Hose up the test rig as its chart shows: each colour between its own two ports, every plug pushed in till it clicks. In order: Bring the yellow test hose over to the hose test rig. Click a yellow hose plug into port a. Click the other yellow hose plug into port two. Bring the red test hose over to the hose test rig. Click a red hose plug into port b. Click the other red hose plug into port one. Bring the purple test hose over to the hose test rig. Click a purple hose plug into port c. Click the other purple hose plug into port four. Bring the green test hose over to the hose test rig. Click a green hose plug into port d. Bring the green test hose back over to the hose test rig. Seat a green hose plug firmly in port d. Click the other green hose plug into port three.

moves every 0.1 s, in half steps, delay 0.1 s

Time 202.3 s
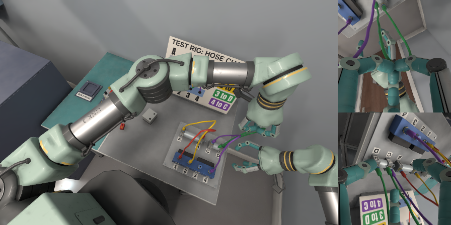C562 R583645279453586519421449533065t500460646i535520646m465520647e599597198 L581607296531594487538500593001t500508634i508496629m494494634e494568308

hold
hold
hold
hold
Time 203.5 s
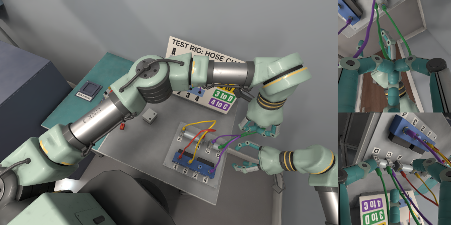C562 R583645279453586519421449533065t500460646i535520646m465520647e599597198 L581607296531594487538500593001t500508634i508496629m494494634e494568308

R495502508t500505500i496498500m505497500 Lt500490493i495502497m513510490
R491510518 Lt500489492i495503496m513510489
R487522532i496498500m505498500
R484532544t500504500i496498500m504498500 Li495503496m514510489
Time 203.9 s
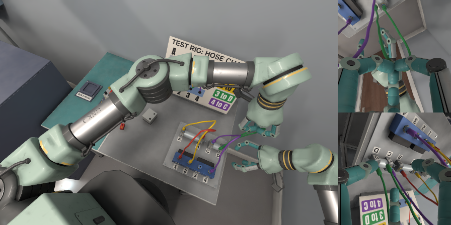C562 R583645280453586519421449533058t500463646i533519646m468518647e598598199 L581607296531594487538500593001t500508634i508496629m494494634e494568308

R480538554t500504500i496498500
R479540555t500501500i499499500
R479540548t500505499i493496498m508495498
R478540538t500501500i498499500m502498500
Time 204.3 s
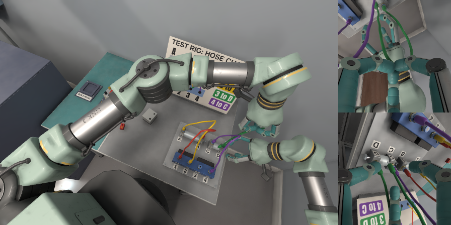C562 R580652289452586519421449533050t500467646i529517646m472516647e595601208 L581608296531594487538500593000t500508635i508496629m494494634e494568308

R475540525t500506499i493496498m507496498
R474538515t500499501i501501501m496502501 Li494503496
R478528509i502501501
R482520505m494503501
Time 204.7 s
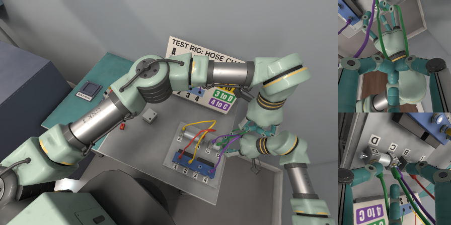C562 R577660295453586519421449533040t500471646i524514645m477514646e593606213 L581608296531594487538500593000t500508635i508496629m494494634e494568308

Rm496502501
R493504500500500500500 Lt500488491
hold
Rt500504500i497498500m503497500 Lm514511488
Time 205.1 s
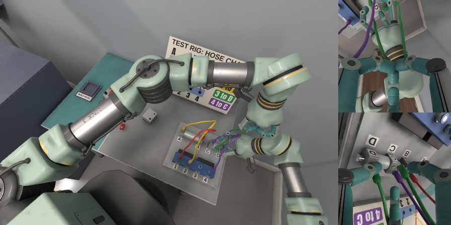C562 R575662295453586520421449532049t500469647i527516647m471517647e592607214 L581608296531594487538500593000t500508635i508496630m494494634e494568308

Ri496498500m505497499
R496498500t500501500i499499500m503498499
Rt500505499i495497499m506496498
Rt500501500i499499500m502499500
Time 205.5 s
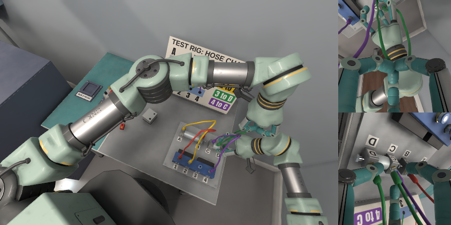C562 R575663295453586520421449532042t500472647i525514647m474515647e592608214 L581607296531594487538500593000t500507635i508496630m494494635e494568308

Rt500504499i496497499m504498499
Rt500502500i498499500m501499500
Rt500503499i497498499m503498499
Rt500507498i491495497m508495497
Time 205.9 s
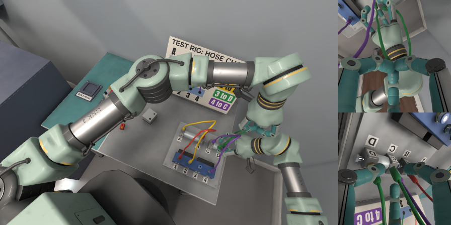C562 R575662295453586520421449532035t500475646i522512646m478513646e592608214 L581607296531594487538500593000t500507635i508496630m494494635e494568308

Rt500501500i499500500m500500501
Rt500504499i495497498m505497499
Rt500500501i501501502m499501502
Ri499500500m501499500
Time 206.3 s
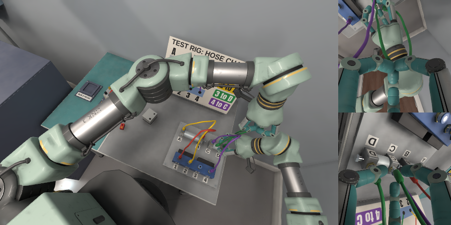C562 R575662295453586520421449532026t500479645i517510645m481511645e592608214 L581607296531594487538500593000t500507635i508496630m494494635e494568308

Rt500505499i494496498m506496498
Rt500500501i500499500m501499500
Rt500504499i494497498m506496498
Rt500497501i504502502m497502502
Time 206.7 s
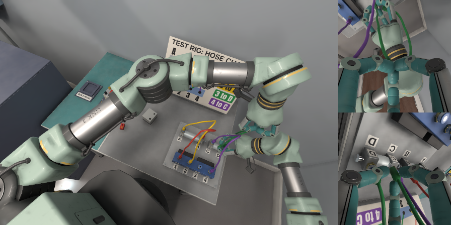C562 R575662295453586520421449532018t500482645i514508644m485508645e592608214 L581607296531594487538500593000t500507635i508496630m494494635e494568308

Rt500498501
Ri505503502m495503503
Rt500504500i498499501m502499501
Rt500505500i497499501m504498500
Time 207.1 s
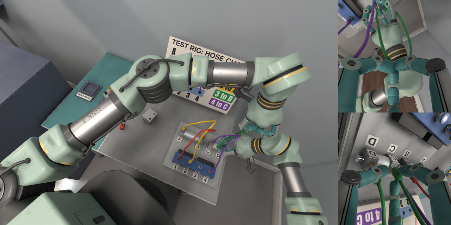C562 R575662295453586519421449532024t500480647i517510646m483510646e592608214 L581607296531594487538500593000t500507635i508496630m494494635e494568308

Rt500505500m505497499
Rt500504500i496498500m505497499
Rt500505500i495497500m504497500
Rt500505500i499499500m502499500
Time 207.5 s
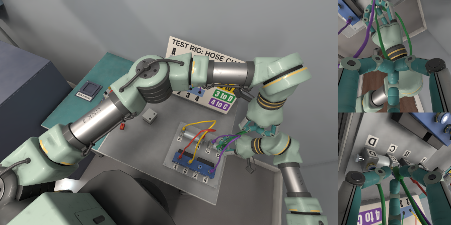C562 R575662295453586519421449532015t500485646i514508647m486508646e592608214 L581607296531594487538500593000t500507635i508496630m494494635e494568308

Rt500505500m500501500
Rt500505500i500501499
Rt500505500
Rt500505500
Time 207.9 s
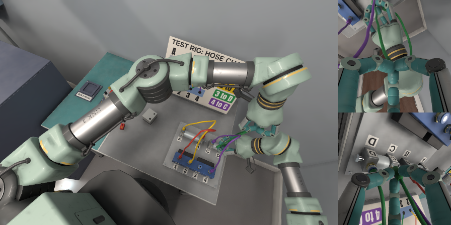C562 R575662295453586519421449532011t500491647i514507647m486508647e592608214 L581607296531594487538500593000t500507635i508496630m494494635e494568308

Rt500505500
Rt500505500
Rt500502498i496498498m504498498
Rt500506496i489494495m511494495
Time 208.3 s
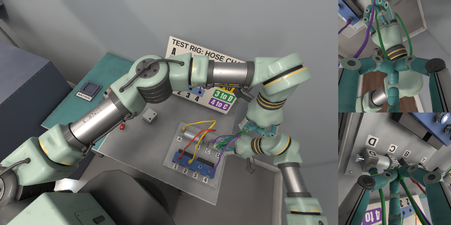C562 R575662295453586519421449532007t500497647i514508647m486508647e592608214 L581607296531594487538500593000t500507635i508496630m494494635e494568308

Rt500510493i484491491m516490491
Rt500511494i484491491m517490491
R498494496500502500500m514491491 L494498498
R496492491498502499500t500500502i501500502m500499502 L490500496
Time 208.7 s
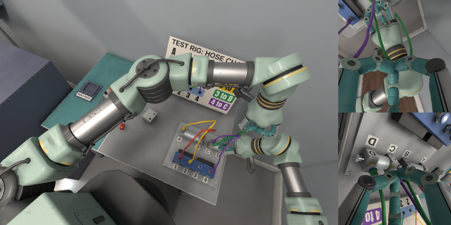C562 R575662295453586519421449532000t500500645i509506645m491506645e592608214 L581607296531594487538500593000t500507635i508496630m494494635e494568308

R498486473498506496500i499499502m502498501 L483502497
R500484451495512492500t500501501i498498501e516500451 L475506494
R503482428495518490500i495497500m506497499 L467508493e483520527
R503484412493522489500i494496499m507496499 L461510490e478524531
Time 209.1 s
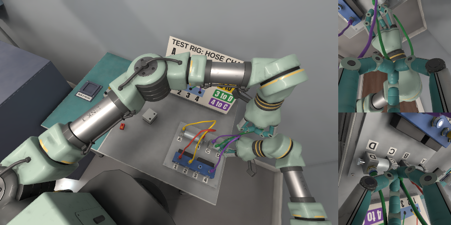C562 R575661291455587520421451536002t500498647i511506648m490506648e594607209 L580608295531594487538500593000t500507635i508496630m494494635e492568310

R500484406491522487500i493496499 L457512489e475522532
R496488405491522487500i492496498m508495498 L457514489
R485490408491522487500t500499499i496498498m505498498 L456514491
R470494413491524487500t500499498m505498497 L457514489
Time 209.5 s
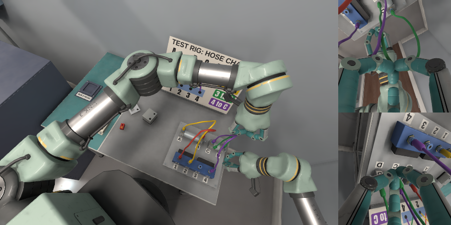C562 R576659275465591522423459549000t500497648i509505649m491505649e599605192 L573611293532594487538500593000t500507635i508496630m494494635e487572316

R450494421492524490500t500500498i496498497m505498497 L457514489
R432494436491524492500t500505497i491496495m510495495 L455514488
R419494456493522493500t500513492i481491488m520490487 L455516488
R410496479493522496500t500514492i480490487m521489486 L455514488
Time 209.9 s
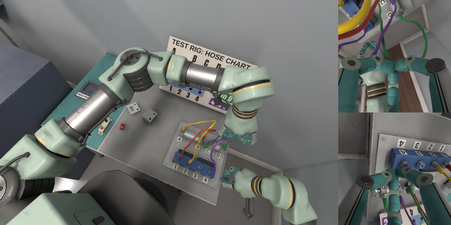C562 R569658261475594522429467562000t500494647i509503648m491503648e600605179 L566614292532594487538500593000t500507635i508496630m494494635e482574321

R409498502497522498500i482491488m519490487 L455512488
R412498523498522499500t500514492i481489487m520489486 L457510489
R431498542498518499500 L460512489
R456498559500512500500 L464512489
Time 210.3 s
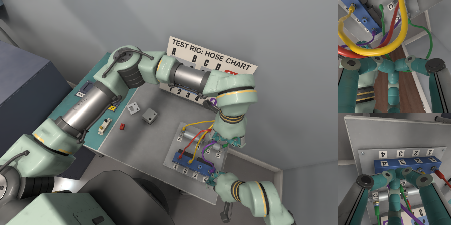C562 R554658259480595523437470572000t500496647i507504647m493504648e599607185 L558616290532594487537500593000t500507635i508496630m494494635e477576325

R481500568500508500500 L469510490
R497502564t500518492 L476504492
R504504550 L484502495
R504506528
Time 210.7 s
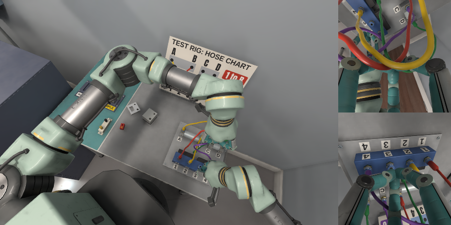C562 R549659271482596523442470576000t500496647i507504647m493504648e597609198 L553619288531594487538500593000t500507635i508496630m494494635e474578328

R501506513
hold
hold
hold
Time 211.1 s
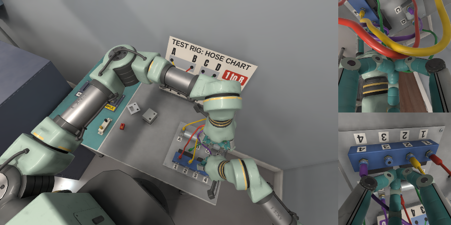C562 R550660275482595523442470576000t500497648i507505648m493505648e596610201 L552619288531594487538500593000t500507635i508496630m494494635e473578328

hold
hold
L498496499
L500496500
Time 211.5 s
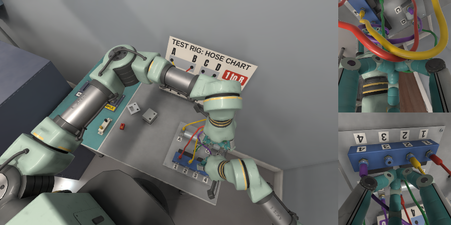C562 R550660275482595524442470576000t500497648i507505648m493505648e596610201 L552619288531594487538500593000t500507635i508496630m494494635e473578328

hold
hold
hold
hold
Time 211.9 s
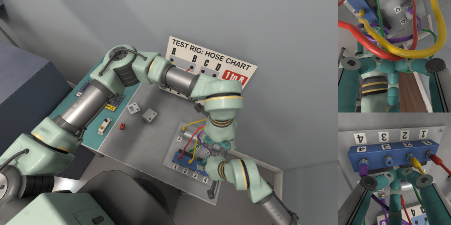C562 R550660274482595524442470576000t500497648i507505648m493505648e596610201 L553619288531594487538500593000t500507635i508496630m494494635e474578328

hold
hold
hold
R500494496i482488487m519488486
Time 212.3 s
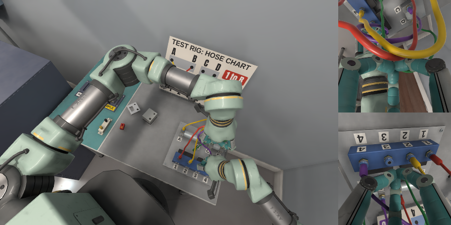C562 R550660274482595524442470576000t500497648i507505648m493505648e596610201 L553619288531594487538500593000t500507635i508496630m494494635e474578328

R505488489t500506494i489493492m511492491
R514476478t500490499i504501497m496501497
R524466470499498502500t500478499i515507499m485507498
R540460473501494503500i515508500m483509499 L498496499
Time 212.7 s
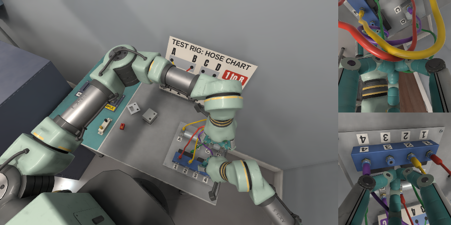C562 R551658273482595524442470576000t500495646i508505647m492505647e597609199 L553619288531594487538500593000t500507635i508496630m494494635e474578328

R557458484501486506500t500484500m483510500 L500496500
R584464510505474508500m487507500 L504496500
R604470534507464511500t500497500m491505500 L508496503
R613478552509458515500m494503501 L514494504
